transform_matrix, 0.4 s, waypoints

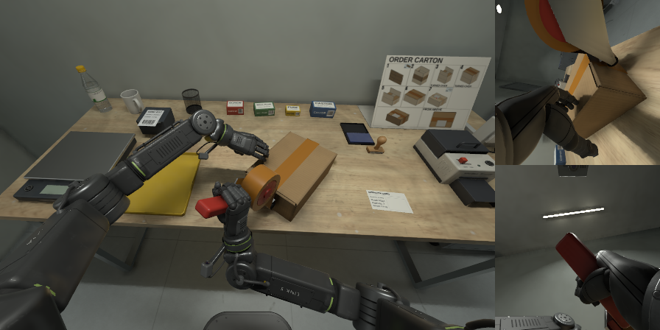R 366 72 1126, 73 58 36, -2 -51 86, 0, tips 9 45 90, 20 29 69, 3 27 68, -6 20 66, -17 33 84. L 577 -17 990, 39 -35 -85, 43 89 -17, 72, tips 13 3 104, 18 -82 105, 3 -81 105, -11 -82 103, -23 -83 89. Base. Head 0 49. Camera 129 2 1453, 66 0 -75, 0 -100 0
right matrix: -0.685 -0.016 0.729 0.366 0.632 -0.510 0.583 0.072 0.362 0.860 0.359 1.126; gripper: 0.000; thumb: 0.009 0.045 0.090; index: 0.020 0.029 0.069; middle: 0.003 0.027 0.068; ring: -0.006 0.020 0.066; little: -0.017 0.033 0.084
left matrix: -0.815 0.427 0.392 0.577 0.299 0.889 -0.347 -0.017 -0.497 -0.165 -0.852 0.990; gripper: 0.072; thumb: 0.013 0.003 0.104; index: 0.018 -0.082 0.105; middle: 0.003 -0.081 0.105; ring: -0.011 -0.082 0.103; little: -0.023 -0.083 0.089
base: 0.000 0.000 0.000
head: 0.000 0.849

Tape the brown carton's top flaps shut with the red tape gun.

right matrix: -0.687 -0.021 0.726 0.370 0.638 -0.497 0.589 0.069 0.348 0.868 0.355 1.129; thumb: 0.007 0.067 0.070; index: 0.020 0.026 0.063; middle: 0.005 0.023 0.067; ring: -0.006 0.019 0.063
left matrix: -0.813 0.424 0.399 0.579 0.308 0.895 -0.324 -0.017 -0.494 -0.140 -0.858 0.982; gripper: 0.057; index: 0.020 -0.073 0.107; ring: -0.011 -0.081 0.102
head: -0.002 0.849
